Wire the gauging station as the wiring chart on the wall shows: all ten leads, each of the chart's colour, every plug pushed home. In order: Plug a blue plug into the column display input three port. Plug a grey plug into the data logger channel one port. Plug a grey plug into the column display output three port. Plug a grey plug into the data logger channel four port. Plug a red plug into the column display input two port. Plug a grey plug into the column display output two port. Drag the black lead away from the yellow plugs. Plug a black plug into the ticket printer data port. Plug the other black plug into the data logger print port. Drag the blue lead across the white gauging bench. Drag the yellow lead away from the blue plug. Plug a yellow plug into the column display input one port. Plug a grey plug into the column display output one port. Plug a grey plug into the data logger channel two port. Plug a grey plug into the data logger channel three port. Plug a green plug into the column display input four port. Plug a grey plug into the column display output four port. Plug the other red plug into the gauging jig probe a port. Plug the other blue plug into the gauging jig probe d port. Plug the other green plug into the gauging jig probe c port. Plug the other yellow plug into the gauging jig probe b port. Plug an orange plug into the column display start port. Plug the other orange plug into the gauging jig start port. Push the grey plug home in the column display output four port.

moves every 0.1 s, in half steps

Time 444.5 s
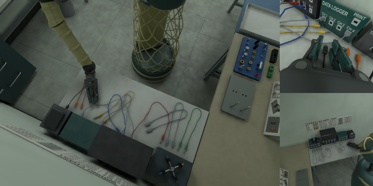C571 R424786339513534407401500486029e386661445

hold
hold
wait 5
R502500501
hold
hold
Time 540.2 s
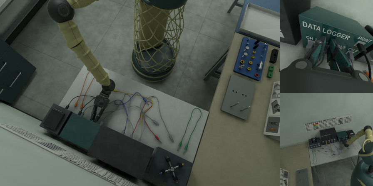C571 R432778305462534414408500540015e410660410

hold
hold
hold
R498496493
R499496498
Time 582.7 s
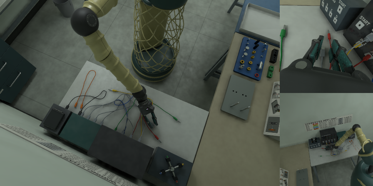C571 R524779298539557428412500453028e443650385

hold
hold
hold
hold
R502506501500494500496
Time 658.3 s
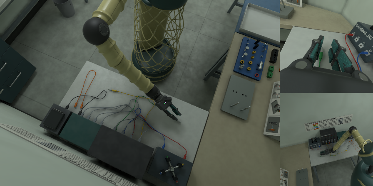C571 R562773310571537440435500424027e454658379

R504514501
R503520505500498500500
R501520502
R500520500
R500514500
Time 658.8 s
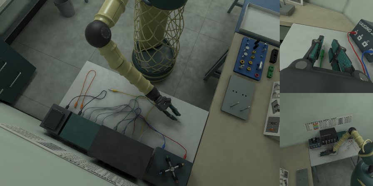C571 R562779310572537441436500423027e455662379

hold
hold
R502508501
R502518501
R502524499
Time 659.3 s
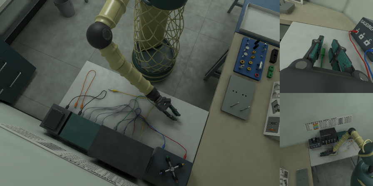C571 R562781310572537441436500423027e456664378

R502522499
R504518501
R504512501499500498500
R502510501
R499510502
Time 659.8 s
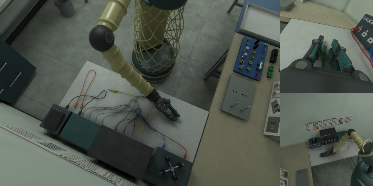C571 R563786310572536440436500423027e458668378

hold
R502500501
R502498501500500500481
hold
hold
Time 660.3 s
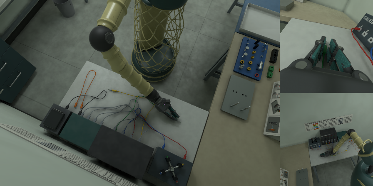C571 R563786310572536440436500423013e458668378

hold
hold
hold
R501486504
R498470508
R495458515
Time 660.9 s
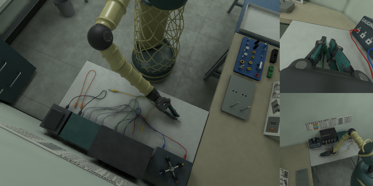C571 R562782311572536440436500423013e457666378

R493454523
R492448533500502500500
R491444543500504500500
R488444553500504500500
R489446557500504500500
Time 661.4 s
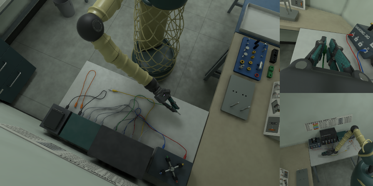C571 R559768322570536438434500425013e448655382

R488448559500504500500
R489448557500504500500e473456519
R486450552500504500500
R487450548500506500500
R485452541500508500500
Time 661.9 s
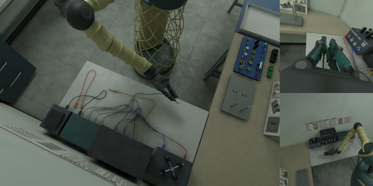C571 R555754336567536435430500429013e440644388

R484450533500508500500
R483452528500508500500
R482456526500510500500
R483460522500510500500
R485462521498508499500e487472517
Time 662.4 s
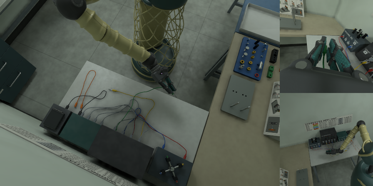C571 R550743344561536430424500434013e433636394

R488466519500506500500
R491470516500506500500
R491472514500506500500
R492478512
R496488507500502500500
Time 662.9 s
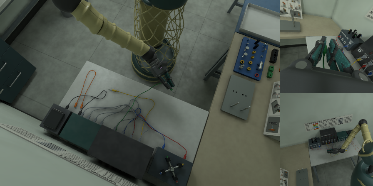C571 R547736348558536427422500438013e429630398

hold
hold
hold
hold
R504498487500506500500
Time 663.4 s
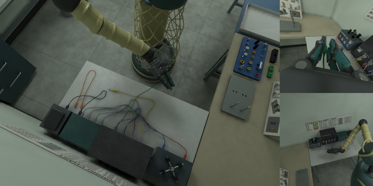C571 R547735347558536427421500438013e429630398

R507500471500510500500
R513502458500514500500
R513504450500518500500
R514504440499522502500e564490461
R515504429499526502500
